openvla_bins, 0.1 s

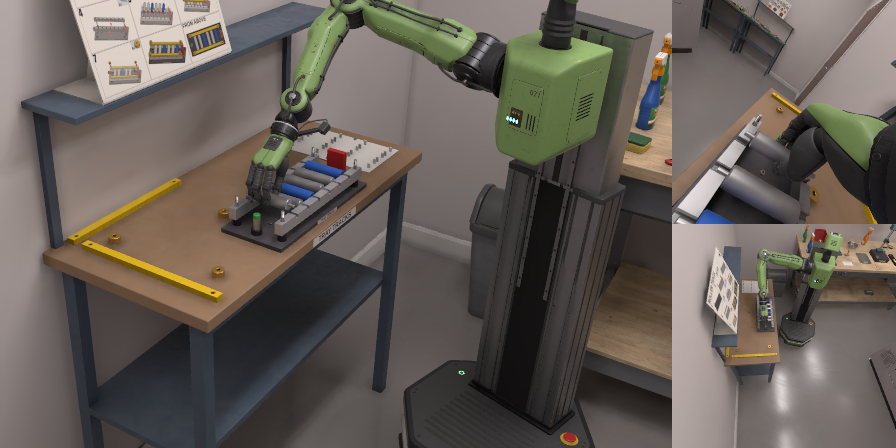R -149 -61 1909, -11 93 34, -47 25 -85, 22, tips 15 28 124, 21 65 126, 4 65 125, -13 65 122. Base. Camera 964, 5 -87 -49

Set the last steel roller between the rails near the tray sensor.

128 129 129 131 128 128 19 128 128 128 128 128 128 128 128 128 128 128 128 128 128 128
